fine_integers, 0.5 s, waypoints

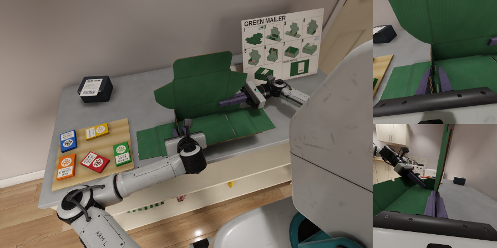R 590 -88 64, 4 100 -7, 100 -4 1, 2. L 529 114 28, 81 -3 -58, -3 -100 1, 24. Base. Camera 98 195 624, 60 -16 -78, -29 -96 -3
59039,-8783,6437,-12828,-12445,-12064,244,52929,11442,2793,27727,-443,14312,2400,0,0,0

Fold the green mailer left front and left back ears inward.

58936,-8635,6236,-12792,-12499,-11994,0,56006,11395,2524,28025,-479,13701,2400,9,-13,-6
